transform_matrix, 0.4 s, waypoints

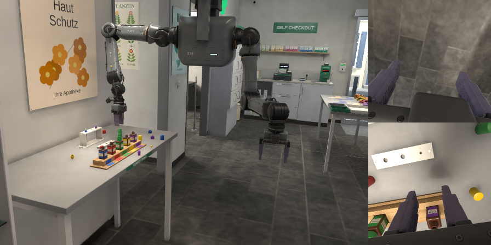R 150 -494 1015, 0 0 -100, -100 7 0, 40. L 465 420 1026, 0 0 -100, 0 -100 0, 94. Base. Camera 1745 386 1473, -93 -27 -24, -29 96 3
right matrix: -0.066 -0.998 -0.003 0.150 -0.998 0.066 0.000 -0.494 0.000 0.003 -1.000 1.015; gripper: 0.040
left matrix: 1.000 0.000 0.000 0.465 0.000 -1.000 -0.001 0.420 0.000 0.001 -1.000 1.026; gripper: 0.094
base: 0.000 0.000 0.000

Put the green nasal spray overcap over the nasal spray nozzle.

right matrix: -0.067 -0.998 -0.002 0.063 -0.998 0.067 0.000 -0.542 0.001 0.002 -1.000 0.991
left matrix: 1.000 0.000 0.000 0.465 0.000 -1.000 0.000 0.420 0.000 0.000 -1.000 1.026
